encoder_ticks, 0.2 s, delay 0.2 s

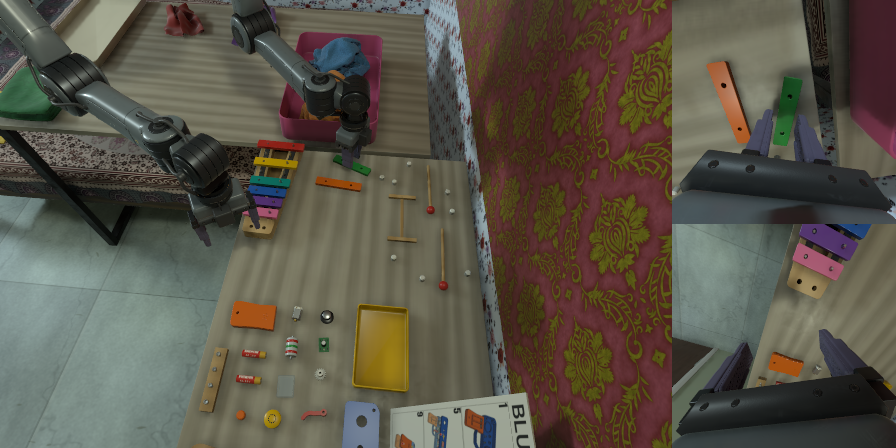R joints 28 -15 -26 66 0 -97 29, 533 32 945, 0 0 -100, 0 100 0, 94. L joints -3 0 14 93 49 -92 -28, 364 393 836, 0 -1 -100, -58 82 -1, 32. Torso joints 568. Base. Camera 1015 58 1618, -50 22 -84, 41 91 0
2368,1879,1756,2798,2048,940,2383,94,2019,2049,2212,3108,2605,1007,1728,32,568,0,0,2048

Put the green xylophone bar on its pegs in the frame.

2368,1879,1756,2797,2048,940,2383,94,2026,2031,2231,3089,2595,1037,1719,32,568,0,0,2048
